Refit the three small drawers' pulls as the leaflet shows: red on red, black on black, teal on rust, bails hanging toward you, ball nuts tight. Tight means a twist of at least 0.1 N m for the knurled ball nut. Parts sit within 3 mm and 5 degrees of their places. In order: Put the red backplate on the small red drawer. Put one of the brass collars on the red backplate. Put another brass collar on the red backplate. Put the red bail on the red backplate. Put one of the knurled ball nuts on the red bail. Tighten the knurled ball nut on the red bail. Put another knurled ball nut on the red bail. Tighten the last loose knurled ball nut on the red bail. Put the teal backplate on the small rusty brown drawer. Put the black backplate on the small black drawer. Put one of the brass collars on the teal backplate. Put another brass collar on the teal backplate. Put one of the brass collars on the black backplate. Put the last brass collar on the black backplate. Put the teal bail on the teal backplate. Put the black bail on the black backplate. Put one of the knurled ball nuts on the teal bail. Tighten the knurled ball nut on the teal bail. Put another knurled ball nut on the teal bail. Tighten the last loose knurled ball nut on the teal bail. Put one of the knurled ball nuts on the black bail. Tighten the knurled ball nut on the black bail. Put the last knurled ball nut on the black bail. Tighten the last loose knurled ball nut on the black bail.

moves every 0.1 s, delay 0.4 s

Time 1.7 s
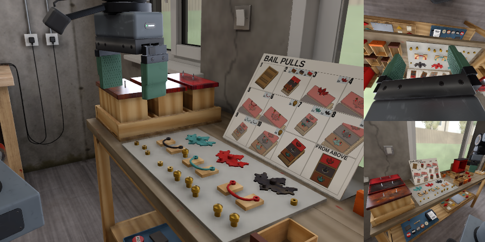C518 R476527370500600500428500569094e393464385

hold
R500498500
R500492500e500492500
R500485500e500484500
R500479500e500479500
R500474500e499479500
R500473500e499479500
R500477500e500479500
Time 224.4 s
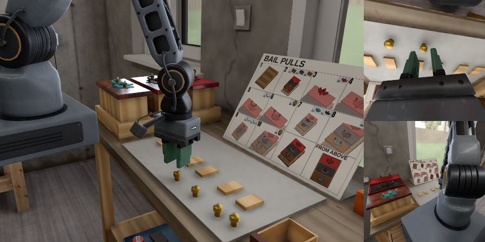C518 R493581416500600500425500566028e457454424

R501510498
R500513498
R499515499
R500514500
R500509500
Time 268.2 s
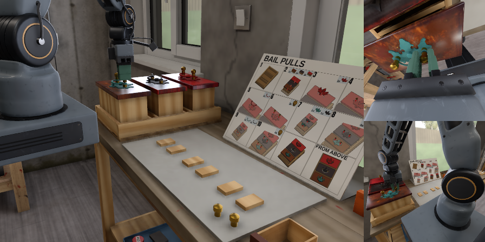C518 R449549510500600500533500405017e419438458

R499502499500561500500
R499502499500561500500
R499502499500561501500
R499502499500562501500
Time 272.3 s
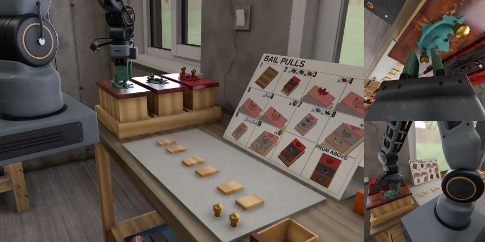C518 R449549510500600500500500600029e419439459

R500500500500442499500
R500500500500441500500
R500499500500441500500
R501499500500442500500
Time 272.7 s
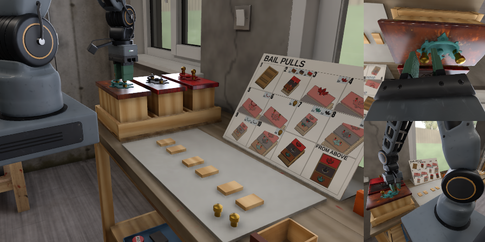C518 R449549510499600500425500566029e419438458

R500500500500442500500
R500501500500442500500
R501500500500442500500
R501500500500442500500
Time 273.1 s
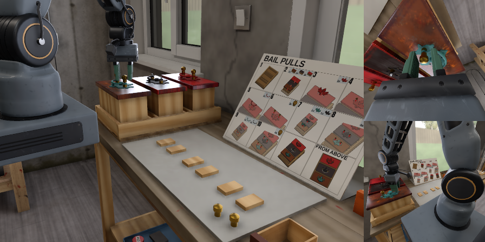C518 R449549510500600500401500487029e419438458

R500500500500441500500
R500501500500441500500
R500500500500441500500
R501500500500442500471
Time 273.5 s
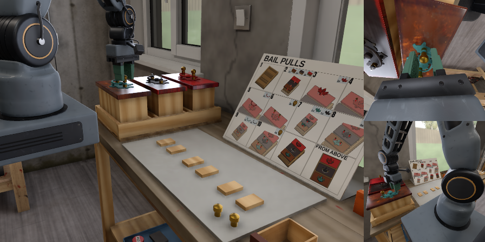C518 R449549510500600500435500424029e419438458

R500500500501441500500
R500500500501446500500
R500499500500465500500
hold
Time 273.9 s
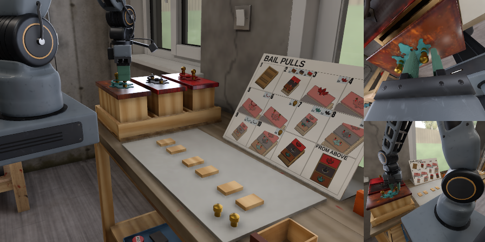C518 R449549510500600500524500403029e420439459

R500500500
hold
hold
R500500500500500500500
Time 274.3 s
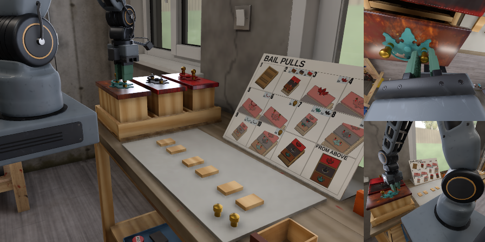C518 R449549510500600500575500434021e420439458

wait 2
R500500500500525500500
R500500500500550500500
R500500500500561500500
R500500500500561500500
R500500500500562500500
